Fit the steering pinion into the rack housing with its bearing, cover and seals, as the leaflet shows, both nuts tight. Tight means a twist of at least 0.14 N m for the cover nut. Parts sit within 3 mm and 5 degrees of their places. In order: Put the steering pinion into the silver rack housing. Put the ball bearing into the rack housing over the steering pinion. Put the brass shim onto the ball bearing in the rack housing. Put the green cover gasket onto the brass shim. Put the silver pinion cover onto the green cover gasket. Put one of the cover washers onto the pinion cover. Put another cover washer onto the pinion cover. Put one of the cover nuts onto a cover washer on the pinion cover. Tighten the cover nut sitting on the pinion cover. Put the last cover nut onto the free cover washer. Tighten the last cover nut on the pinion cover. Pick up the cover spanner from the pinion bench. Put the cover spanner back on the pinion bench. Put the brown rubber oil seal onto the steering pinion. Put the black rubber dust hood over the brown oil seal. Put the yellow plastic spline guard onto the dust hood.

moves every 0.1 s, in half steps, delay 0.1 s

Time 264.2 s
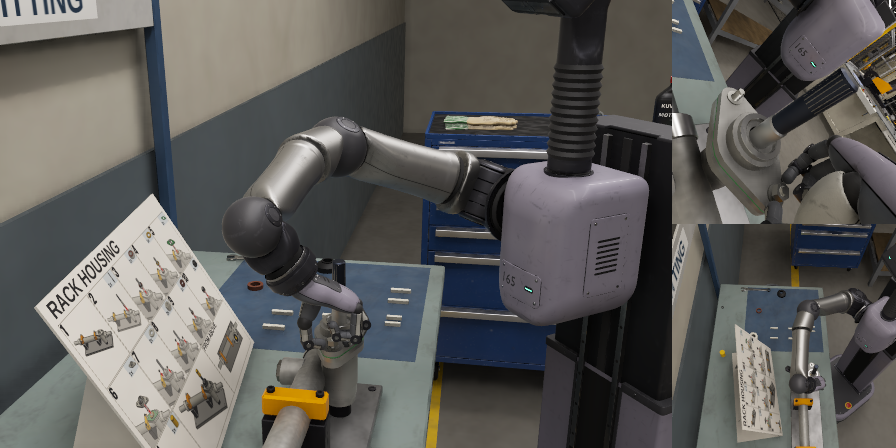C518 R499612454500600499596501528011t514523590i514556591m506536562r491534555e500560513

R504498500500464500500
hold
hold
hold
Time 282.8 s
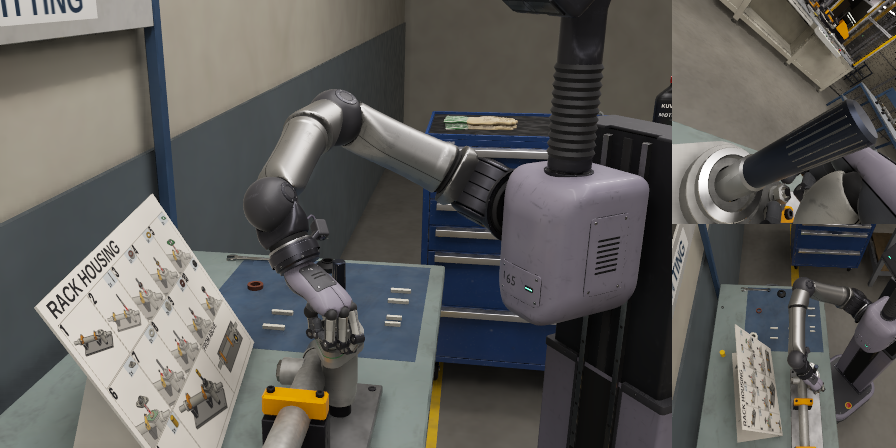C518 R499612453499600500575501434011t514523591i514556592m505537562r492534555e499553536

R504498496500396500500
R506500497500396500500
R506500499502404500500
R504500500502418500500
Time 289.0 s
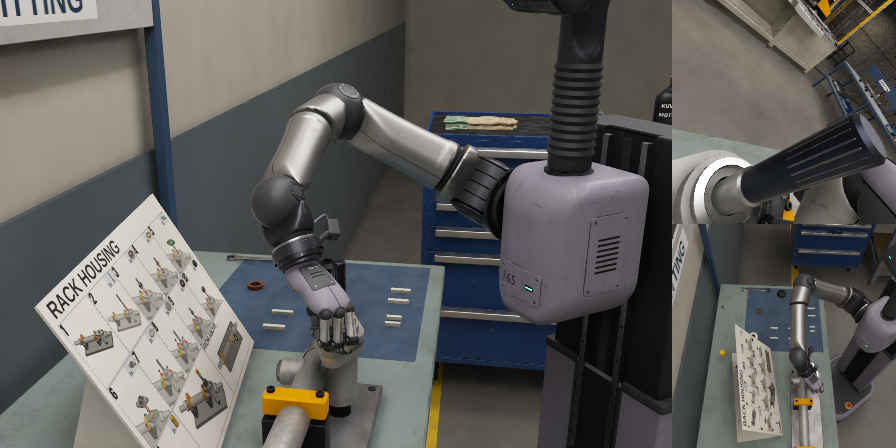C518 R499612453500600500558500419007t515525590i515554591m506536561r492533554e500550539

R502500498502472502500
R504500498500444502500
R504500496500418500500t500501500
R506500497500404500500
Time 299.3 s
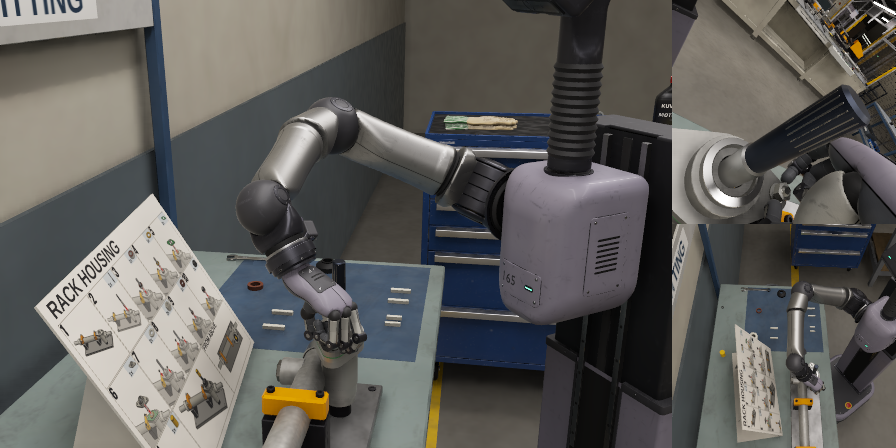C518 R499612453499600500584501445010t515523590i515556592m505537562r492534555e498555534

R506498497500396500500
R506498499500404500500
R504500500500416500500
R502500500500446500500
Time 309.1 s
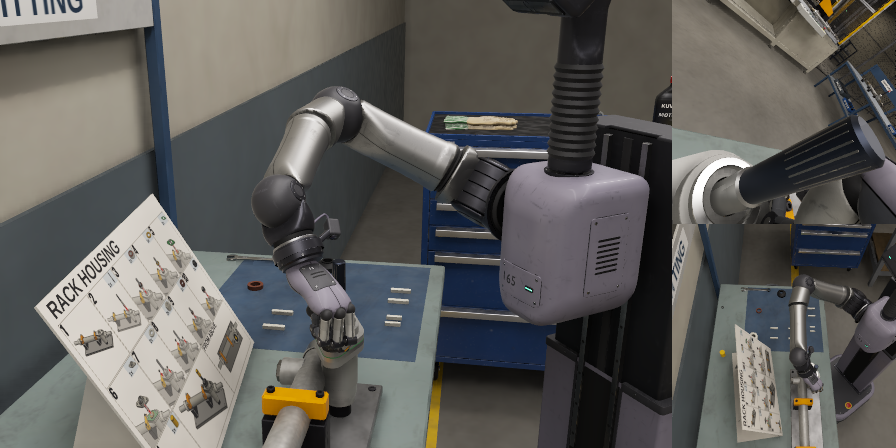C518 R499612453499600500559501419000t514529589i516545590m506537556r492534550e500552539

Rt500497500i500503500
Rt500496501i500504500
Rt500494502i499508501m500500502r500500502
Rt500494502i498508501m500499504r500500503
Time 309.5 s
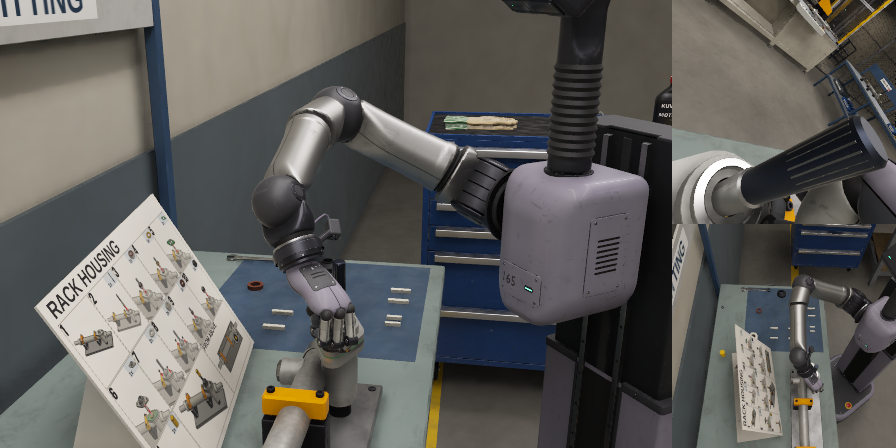C518 R499612453499600500558501419004t514526589i516548590m506537557r492534551e500552539

Rr500500503
Rt501500500m500500503r500500503
hold
R502500498500486500500
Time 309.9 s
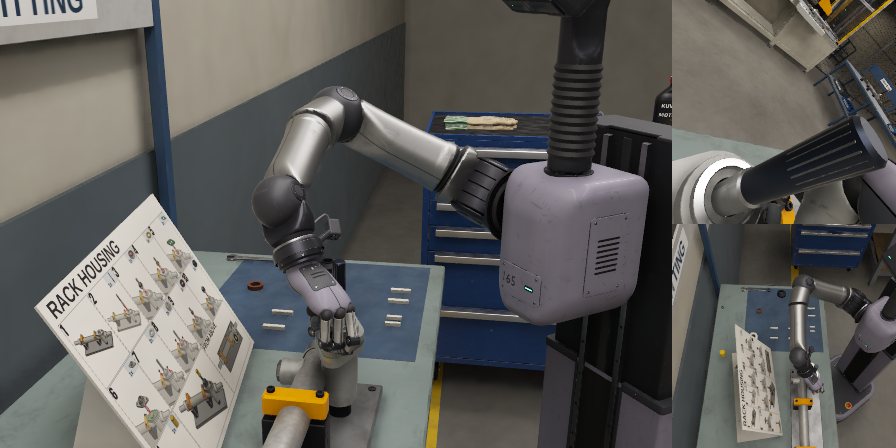C518 R499612453499600500558501419012t514521591i514556591m506536561r492534554e500552539

R502500498500458500500t500501500
R502500498500430500500
R502500498500410500500m500500501
R504500498500400500500
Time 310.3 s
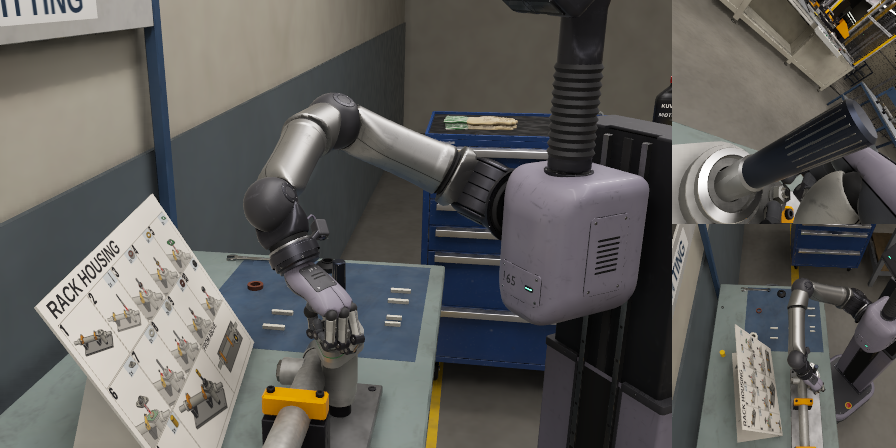C518 R499612453499600500575501434011t514523590i514556591m506537562r492534555e498555535

R506500499500396500500
R508500499500400500500
R508500501500408500500
R506500501500430500500
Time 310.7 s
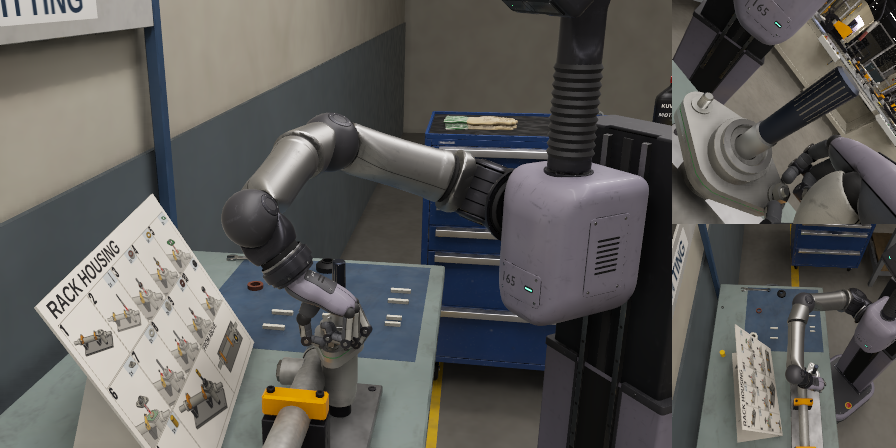C518 R499612453499600499600501491011t514523590i514556591m506537563r492534555e497560521

R502500502502460500500i500499500
hold
R500500502
hold
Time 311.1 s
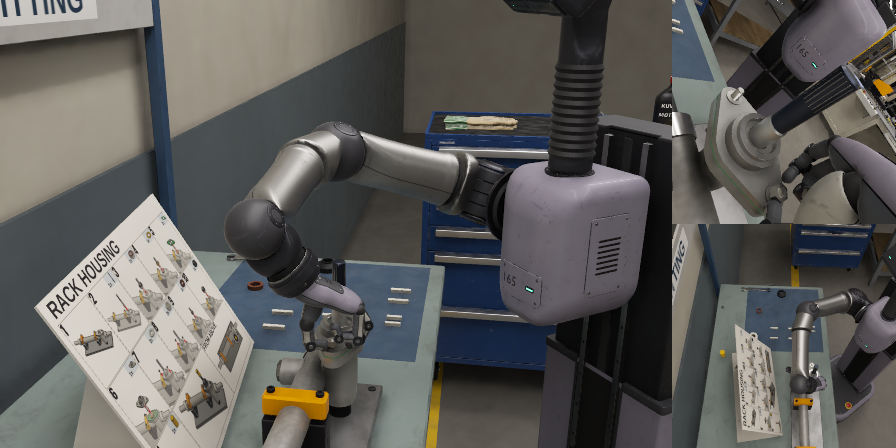C518 R499612453500600499597500523012t514523590i514558592m506537563r492534555e499561514

hold
Rt500505500i500499499
hold
R500500502500516500500t500504500
R500500502500542500500t500498500e489500537
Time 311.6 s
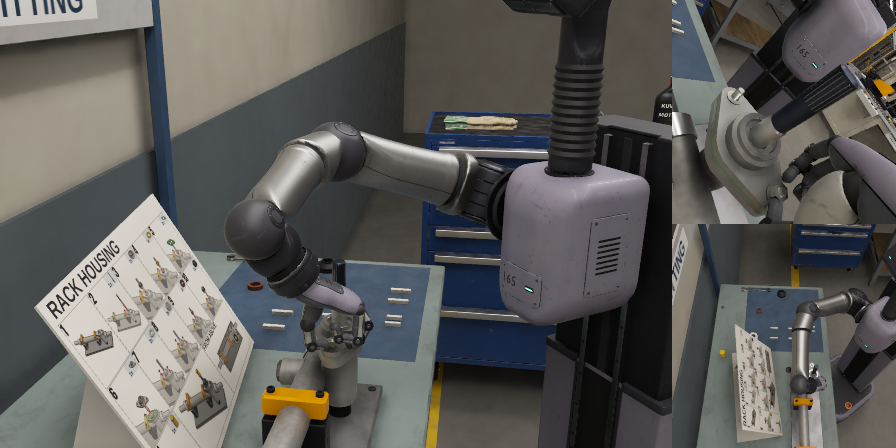C518 R499612453500600500597500522009t514525590i514558592m506537563r492534555e499561513

R500500502498570500500t501500499i501496499m500500498r500500499
R500498502498590500500t501503498i501494498m500500497r500500497
R500498500500602500500t501505498i501494498
R500498500500606500500i501494498m500500497
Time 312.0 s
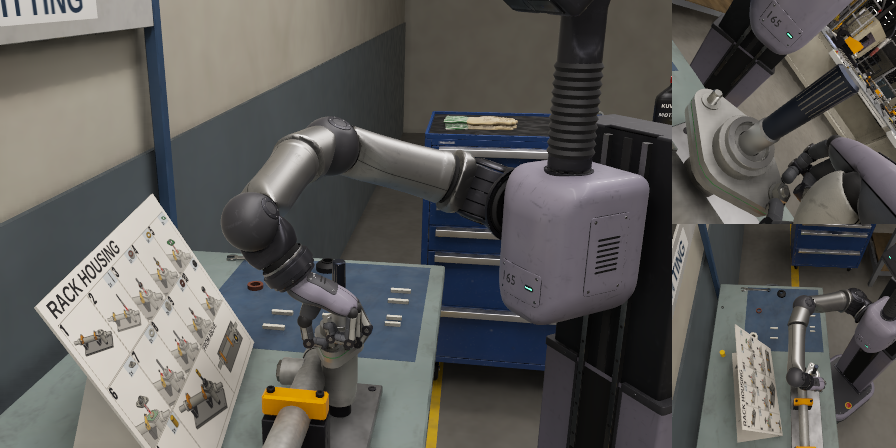C518 R499612453499600499599501486008t514525590i515556591m506537561r492534554e497560522

R502498498500602500500t501505499m500500497r500500498
R502498498498592500500i500497499r500500498
R502496498498570500500t500504499m500500497r500500498
R502498496498538500500t500505499i500498500r500500498
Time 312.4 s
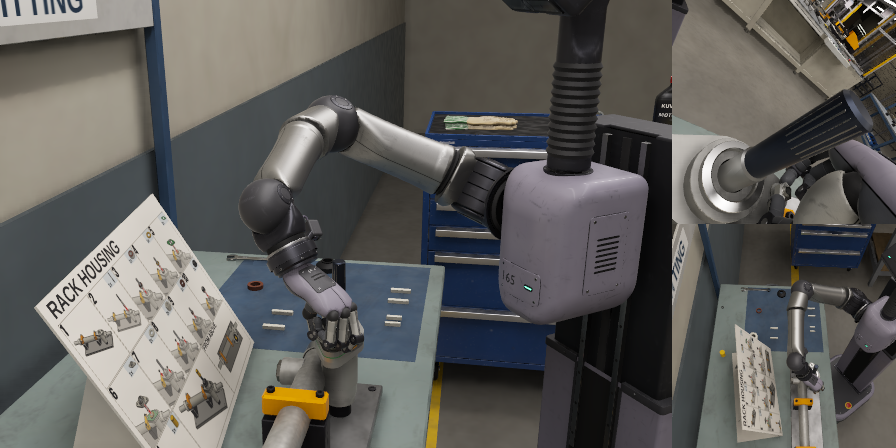C518 R499612453499600501571501430003t515528589i515550589m506537557r492534551e498554536

R504498496t500502499i500499500m500500499r500500499
Rt500499500i500501500m500500502r500500501
Rt500497500i499503500m500500502
Rt500497500i499504500
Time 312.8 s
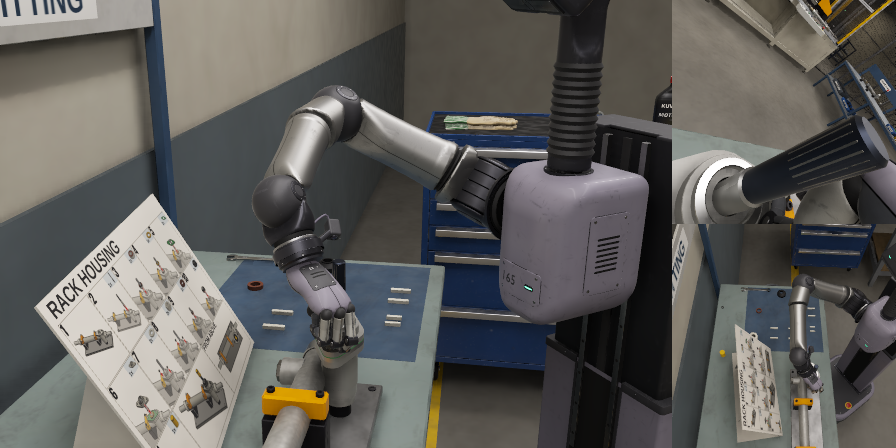C518 R499612453499600500558500419002t514528589i516549589m506537556r492534550e500551539

Ri499504501m500500502r500500502
Rt500499501
R502500498500486500500t500499501m500500503r500500502
R502498498500460500500t500498501i500501501r500500502
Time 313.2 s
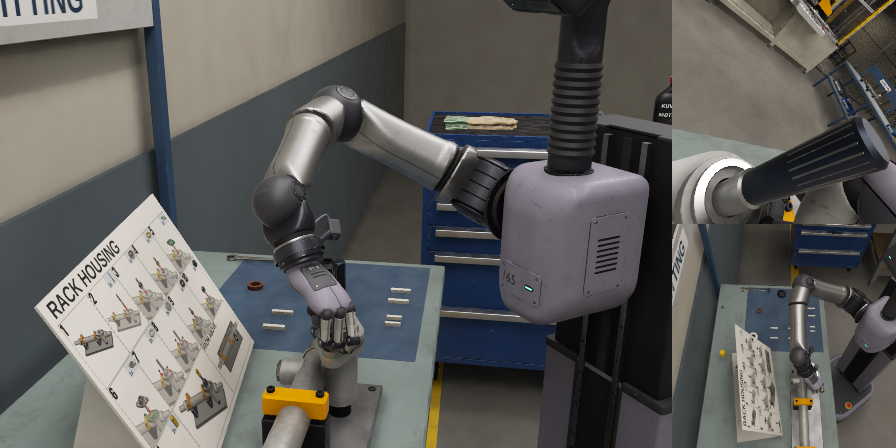C518 R499612453499600500559500419007t514525589i515554590m506537559r492534552e500551539

R502500496500430500500i500501501r500500502
R502500496502410500500i500501501m499500502
R504500498502400500500r500500501
R506500501500396500500e498536415
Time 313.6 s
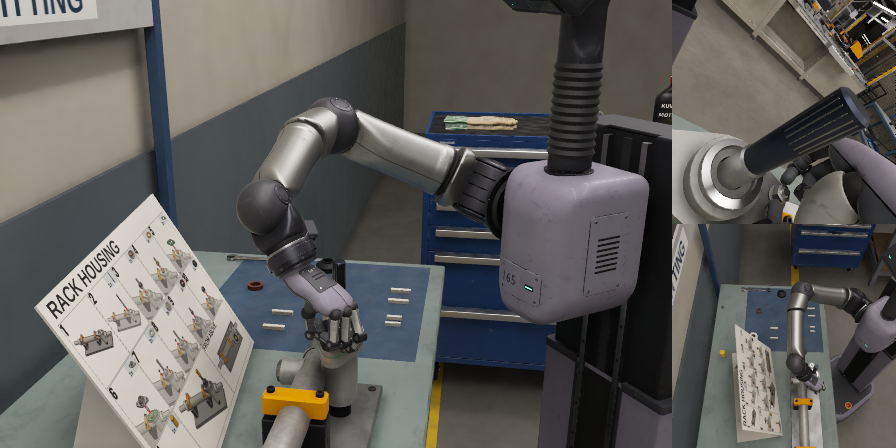C518 R499612453499600500584501445009t514524590i515555591m506537561r492534555e497556532

R508500501500400500500i500501500
R506500501500408500500
R504498500500430500500
R502498500502462500500
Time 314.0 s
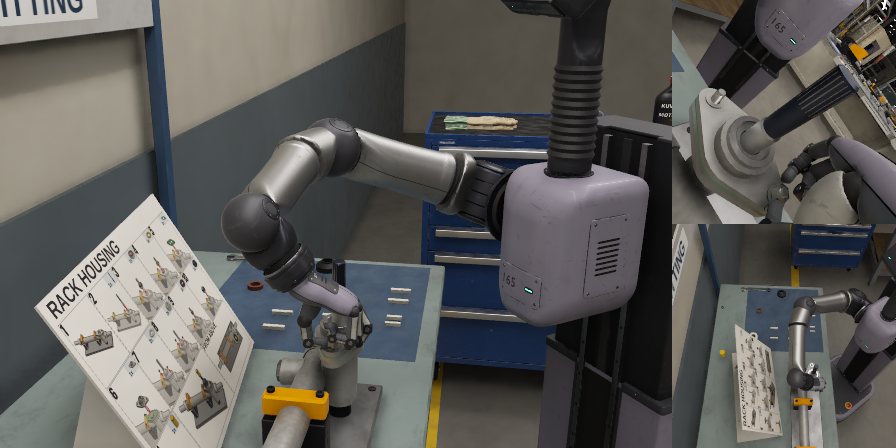C518 R499612453499600499600501505011t515523590i515557592m505537562r492534555e498561518

R502498502i500498500
hold
hold
hold
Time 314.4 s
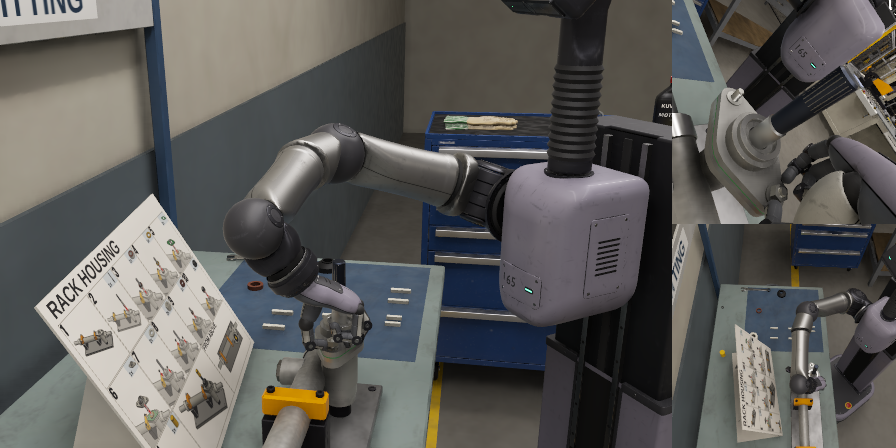C518 R499612454500600500598500522010t514523590i515556592m505537562r492534555e499562514

hold
Rt500504500i500495500
hold
Rt500504500i500495500
Rt500498500i501495500
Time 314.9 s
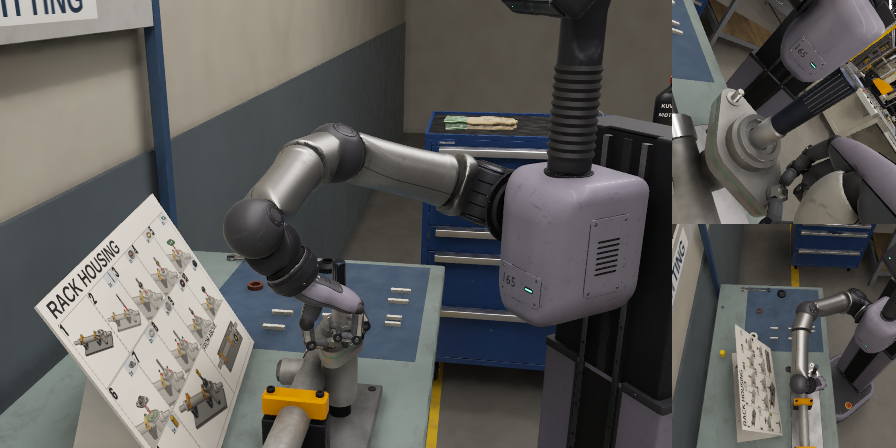C518 R499612454500600500598500522007t514525590i515552592m505537562r492534555e499562514

Ri501495500
Ri501495500
Ri500495500
Rt500501500i500499500
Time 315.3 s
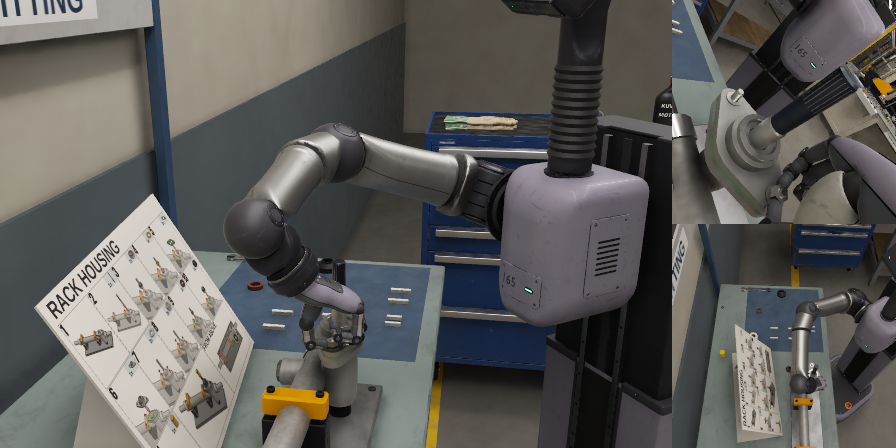C518 R499612454500600500598500522006t515523590i516547592m505537562r492534555e499562514

Rt500504499i500497498m500500499
Rt501507498i501495497m500500497r500500498
Rt500508497i501493496
Rm500500497r500500497
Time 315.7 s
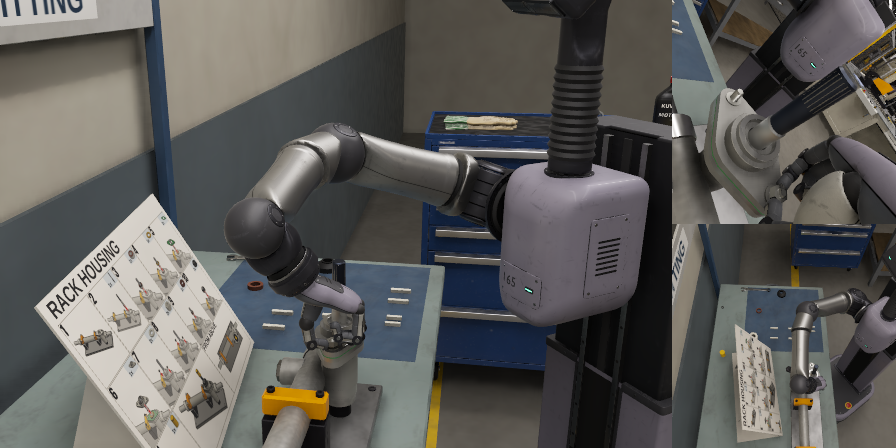C518 R499612454500600500598500522003t515525590i516546592m505537561r492534555e499562514

R500500500498514500500t500505498i501493496m500500497
R498502500498540500500t501505498i501494497r500500498
R498500500500568500500m500500497r500500498
R498500500500590500500r500500498
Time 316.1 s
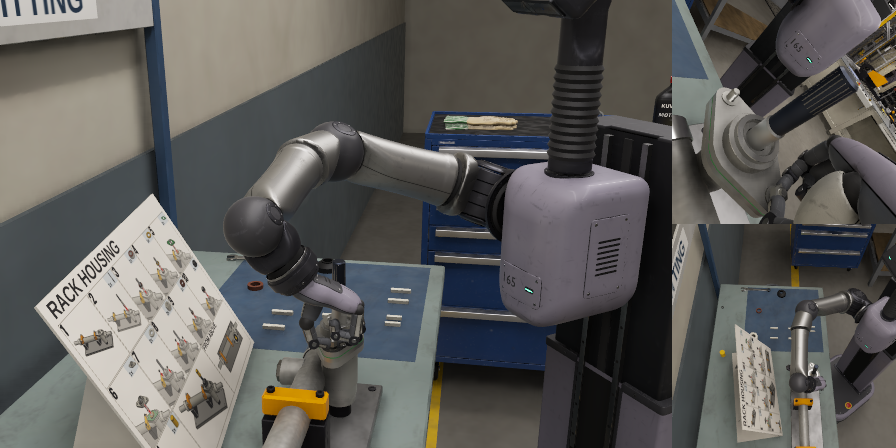C518 R499612453499600499599501512000t514528589i516544591m505537558r492534552e498561516

R496500500500602500500t501505498m500500498r500500498e492482586
R496502500500606500500m500500498r500500498
R496502502500602498500
R496502502498594498500m500500498r500501498
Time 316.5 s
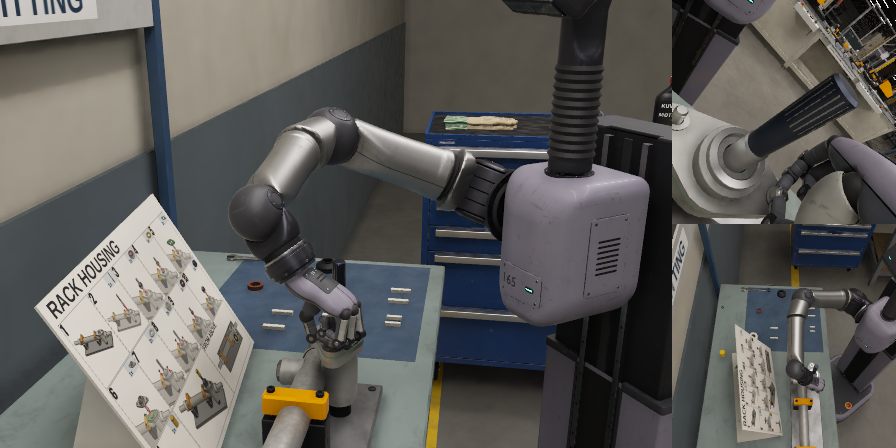C518 R499612453498600500589501455000t513528589i516543591m505537555r492534549e497558530

R496502502498570500500
R498502502498540500500
Rt501503499i500497499
Rt500499500i500499500m500500501r500499501
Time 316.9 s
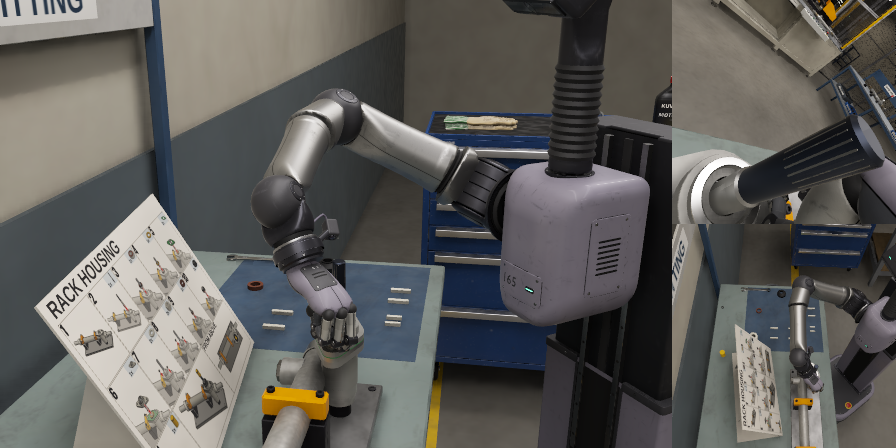C518 R499612452499600500560501420000t513528589i516544591m505537553r492535547e500552539

Rt500498500i500501500
Rt500497500i500503500
Rt500496500i499504500
Rt500494501i499510501m500500502r500500502
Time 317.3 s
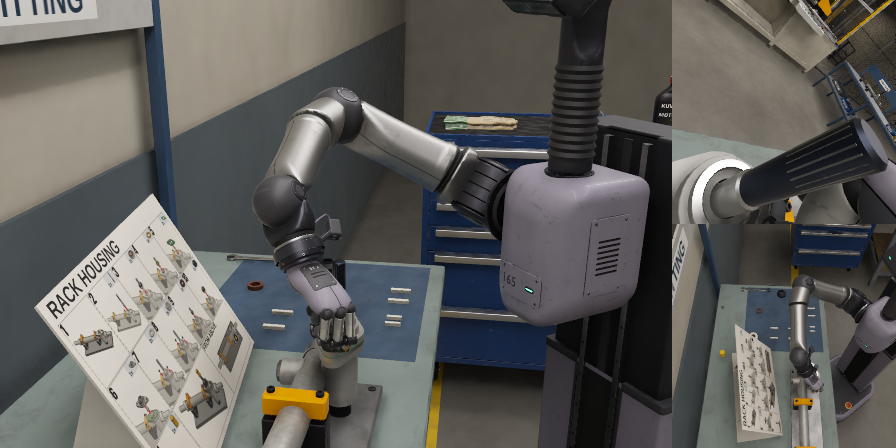C518 R499612453499600500558500419002t513526589i516545590m505537554r492534548e500552540

Rt500494501i498511501m500499505r500500504
Rt501499501i498511501m500499506r500499505
R502500498502486500500t501502501i499505501m500500505r500500505
R502500498502458500500t501500500i500500501m500500504
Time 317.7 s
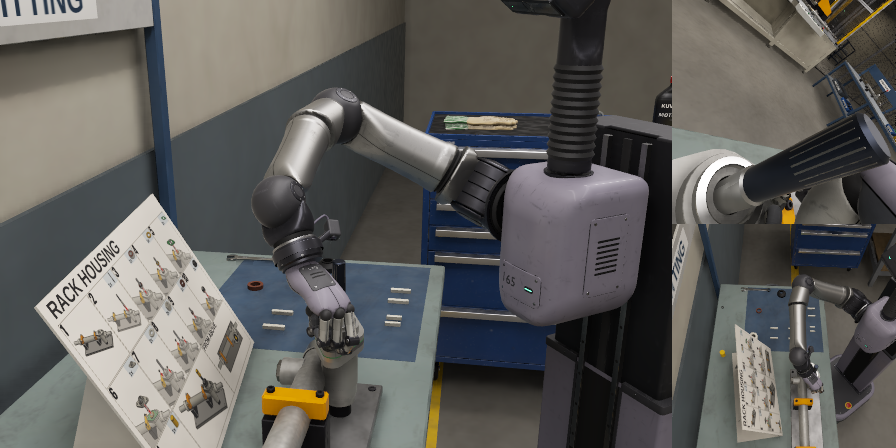C518 R498612453499600500558500419013t513520590i514556591m505536558r492534552e500552540

R504500496500430500500t501502499i501495499m500500501r500501501
R505500494500410500500t501504498i501492497m500500498r500500498
R504500496500400500500t501506498i501493497m500500497
R506500499500396500500t500500501i499502501m500500502r500500501
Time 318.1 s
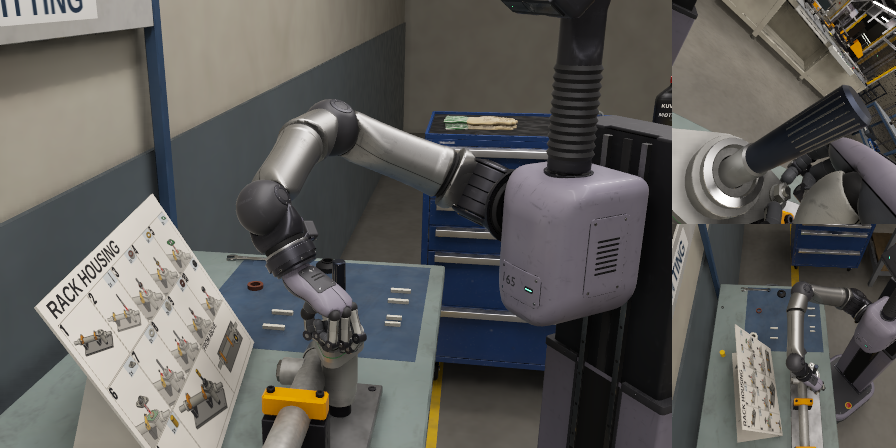C518 R499612453499600500584501445009t514523589i515554591m505536561r492534554e497557532

R508498501500400500500i499505502
R506498501500408500500
R504498500502430500500r500500501
R504500500502460500500
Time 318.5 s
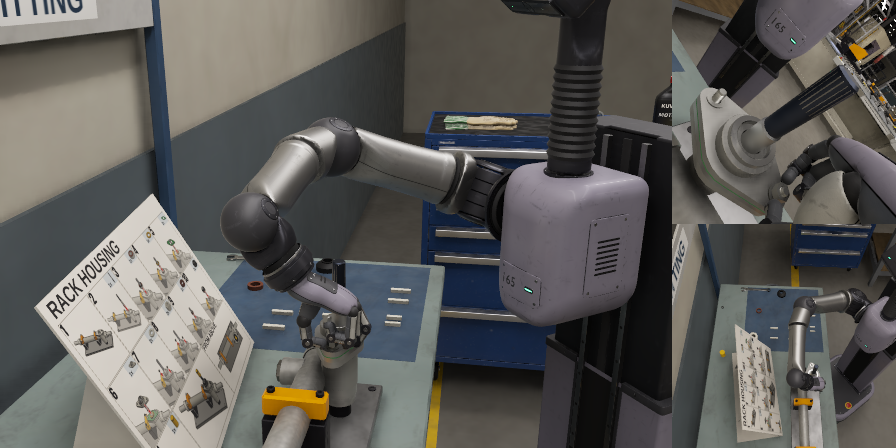C518 R499612453500600499600501505009t514523590i515555591m505536562r492534555e498561518

hold
hold
hold
Rt500504500i500496500
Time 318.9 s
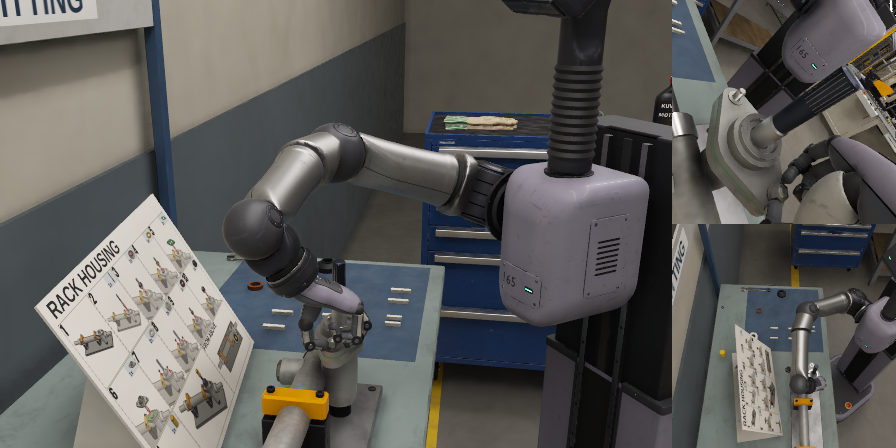C518 R499612454500600499597500523010t514523590i514556591m505536563r492534555e499562513

Rt500505500
R500500500500506500500i500495500
R500500500500528500500i500495500
R500500498500556502500t500497500e488498545
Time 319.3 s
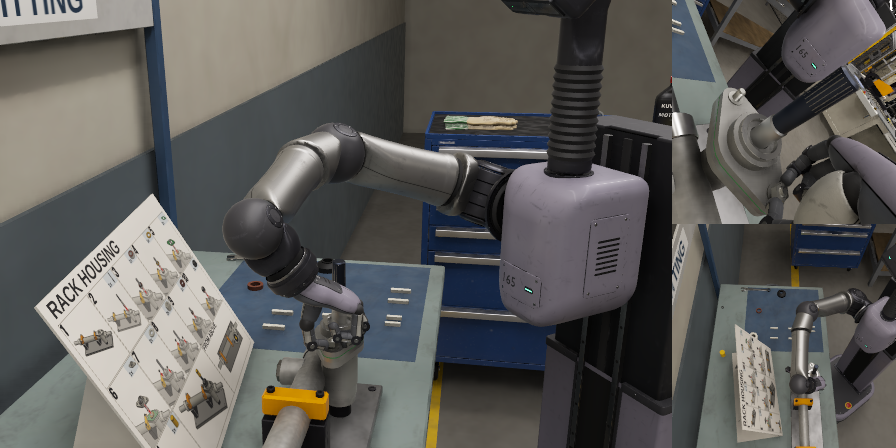C518 R499612454500600499598500522005t514526591i515552591m505536562r492534555e499562514

R500500500500582502500i500495501
R500500500500596500500i500495500
R498500502500604500500i500495500
R498500504498606500500
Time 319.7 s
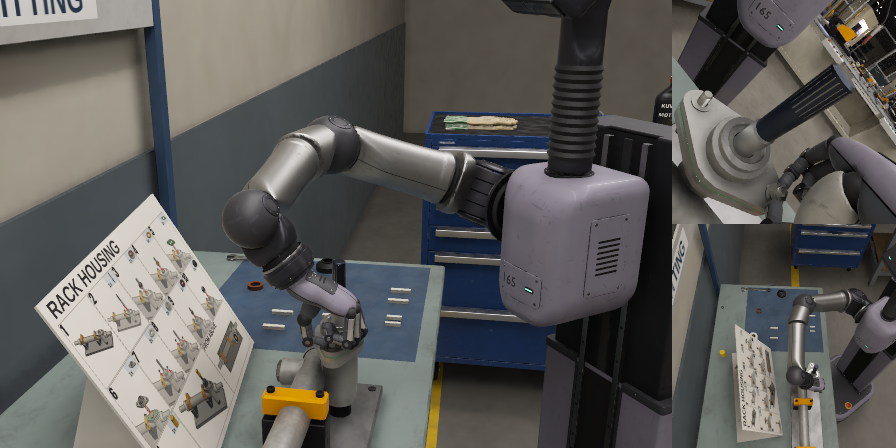C518 R499612453499600500598501478005t514523591i515547592m505536563r492534555e497560524

R498500504498598500500t501504499i501498499m500500499
R498502504498584500500t501507498i501496497m500500497r500500498
R498502502498554498500t501508497i501494496
R498502500r500500498
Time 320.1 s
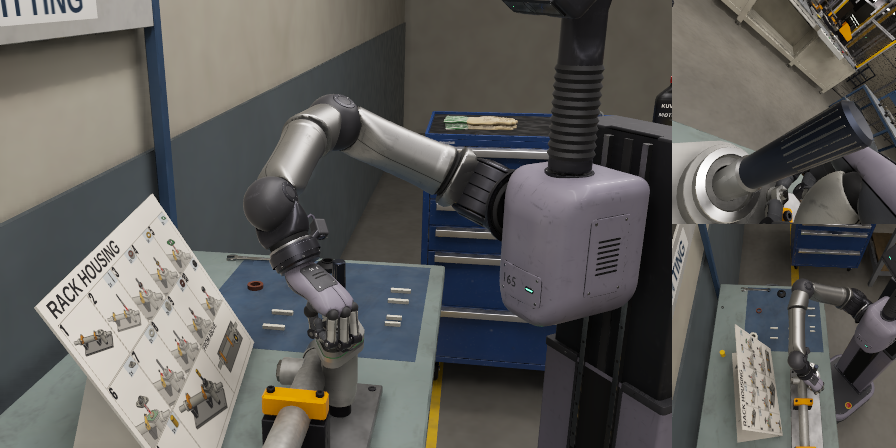C518 R499612453499600500567501426003t514525590i516546592m506537562r492534555e499554537

R498502500500508500500t501503499i500498499
R498502500t500498501i499506501m500500501r500500501
Rt500496501i499510501m500500502r500500502
Rt500496501i499510501
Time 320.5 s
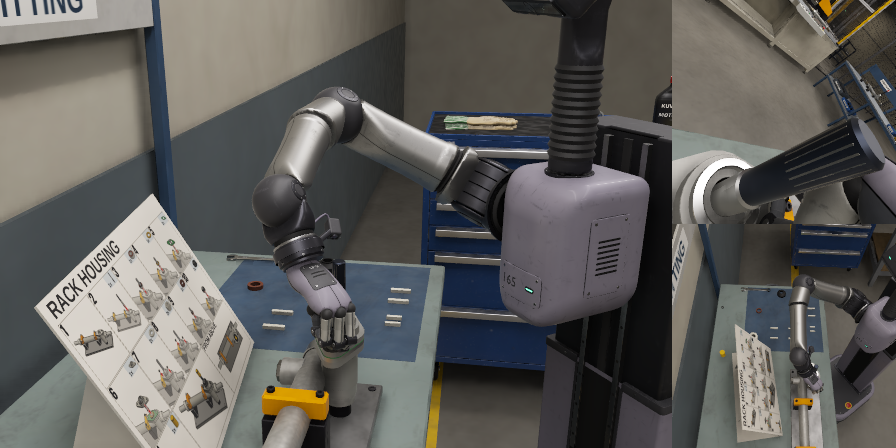C518 R499612453499600500559501419001t514527589i516546591m506537561r492534553e500552540

Rt500497501
hold
hold
R502500498500496500500
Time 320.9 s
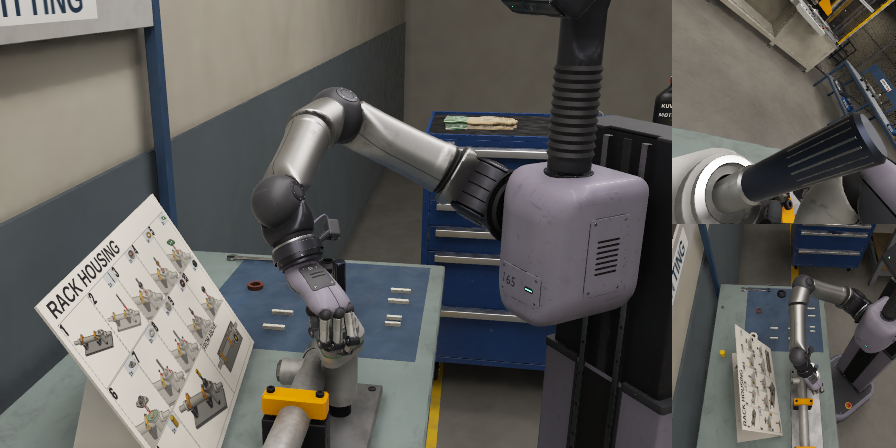C518 R498612453499600500559501419010t514523590i515556591m506537562r492534555e500552540

R502500498500472500500
R504500498500444500500
R504500496500418500500
R504500496500404500500
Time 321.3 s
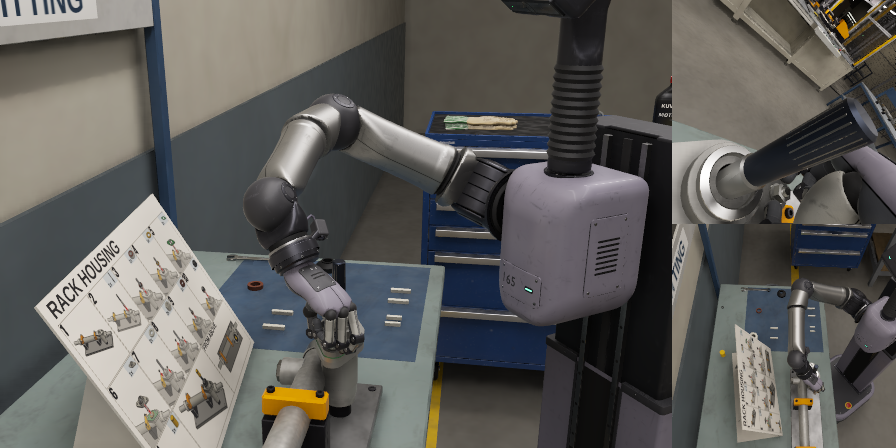C518 R499612453499600500575501434010t514523590i515556592m506537562r492534555e499554537

R506500497500398500500
R506500499500396500500
R506502499502404500500
R504502500502416500500e508522432
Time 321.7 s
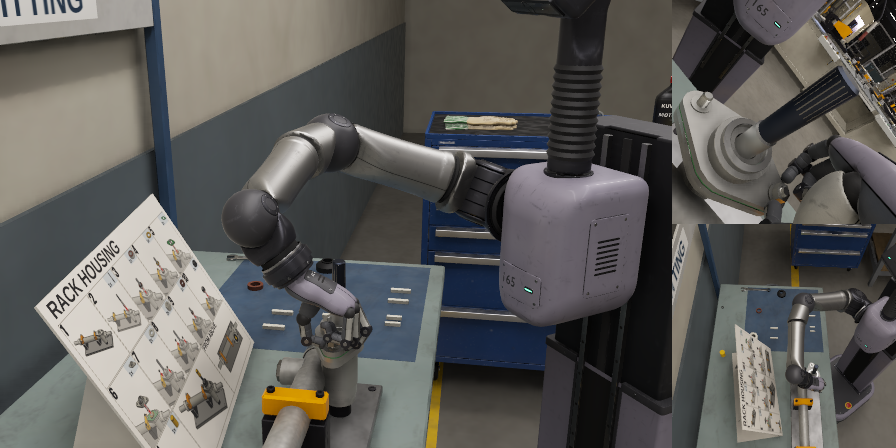C518 R499612453499600499600501491011t515523590i515557592m506537562r492534555e497560523

R504500500502446500500
hold
hold
hold
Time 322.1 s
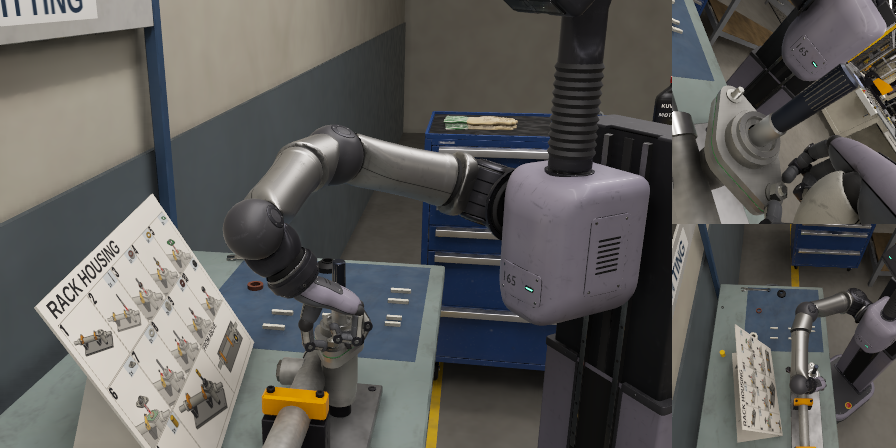C518 R499612453500600499598500522011t515523590i514557592m506537562r492534555e498563514

R500498502500504500500
R500498502500508500500
hold
R500498502
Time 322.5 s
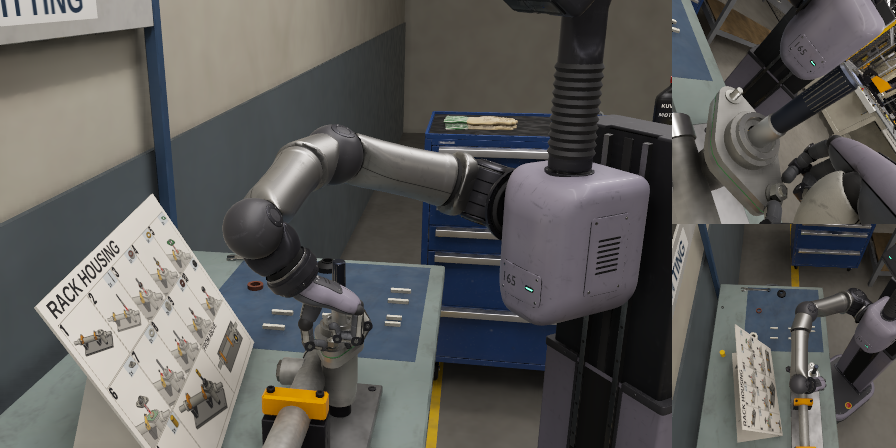C518 R499612453500600500598500519011t514523590i514557592m506537562r492534555e498563514

hold
hold
Rt500505500
Ri500499500
hold
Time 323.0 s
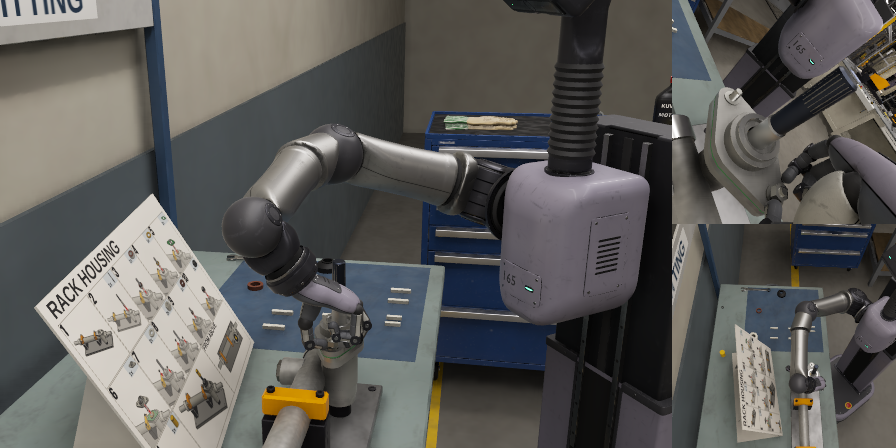C518 R499612454500600500598500519009t514525591i515556592m506537562r492534555e498562514

hold
hold
hold
Rt500502500
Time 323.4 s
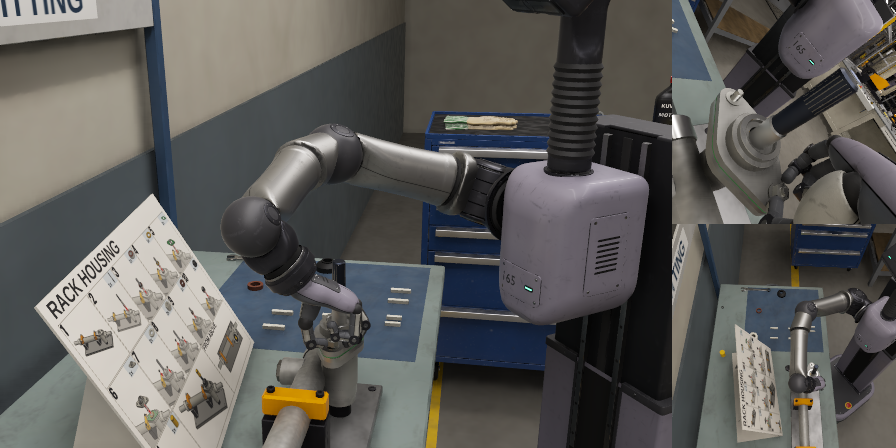C518 R498612454500600499598500519007t515527591i514557592m506537562r492534555e498562515

hold
hold
Rt500500499i500497499
Rt500502498i501495498m500500498r500500498
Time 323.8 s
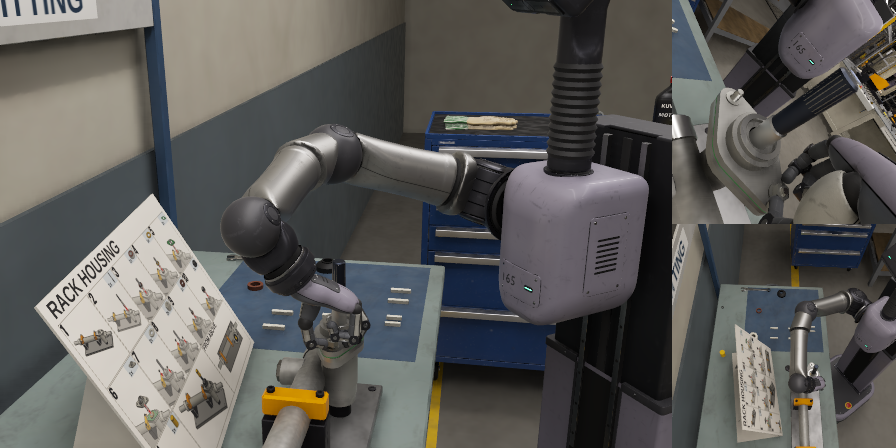C518 R498612454500600499598500519007t515527591i514556592m506537562r492534555e498562515

Rt500504497i501493497m500500497
Rt501505498r500500497
Rm500500497
Rt500504499i500498500r500500498
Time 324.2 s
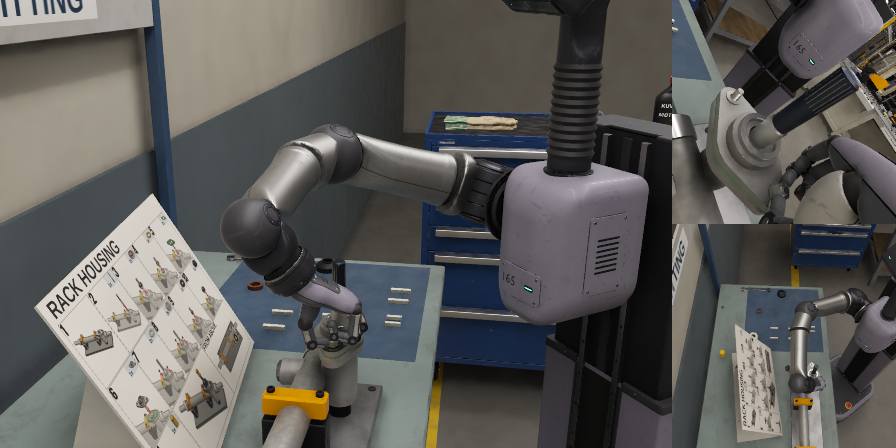C518 R498612454500600499598500519002t515529589i515550589m506537559r492534552e498562514

Rt500504499i500498500m500500497r500500498
Rt500504499i500497500r500500498
Rt500505499m500500497r500500498
Ri500497499r500500498
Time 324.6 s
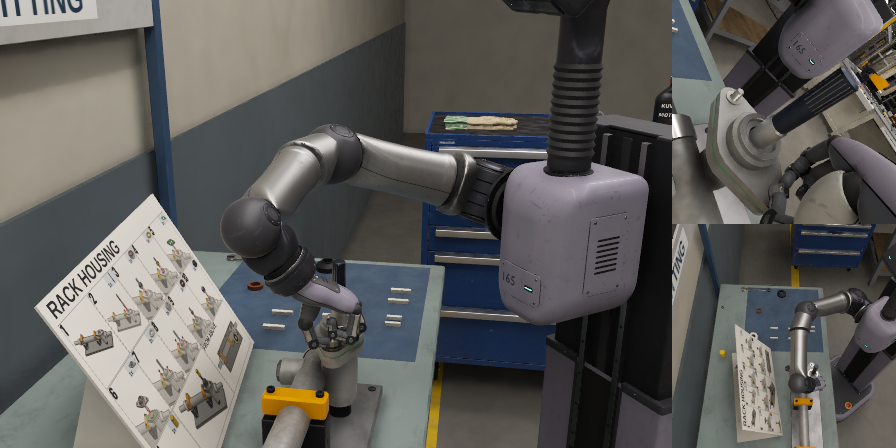C518 R498612454500600499598500519000t515530589i516548589m506537556r492534550e498562514

Rt501506498m500500498r500501498
Rm500500498
Ri501497500m500501498
R504500498500510500500r500501499
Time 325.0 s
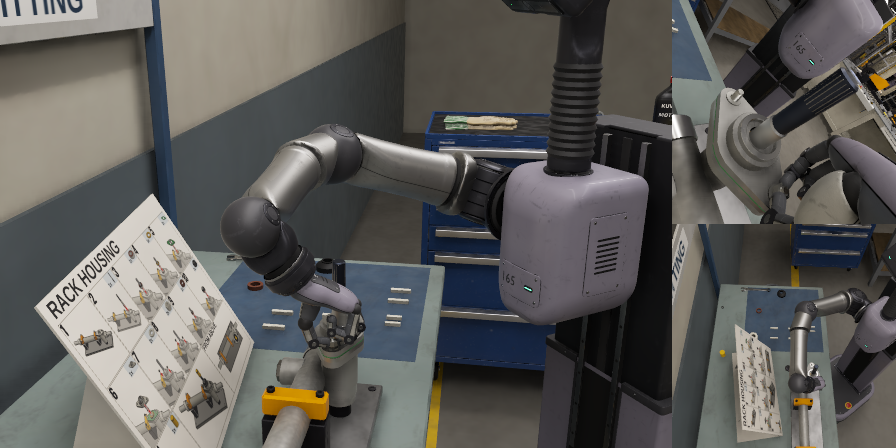C518 R498612454500600499598500519000t515531590i516547589m506537554r492535548e498562514

R504500498500528500500
R502500500500548500500t500507498i500497499
R502500500500562502500
R502500498500568502500
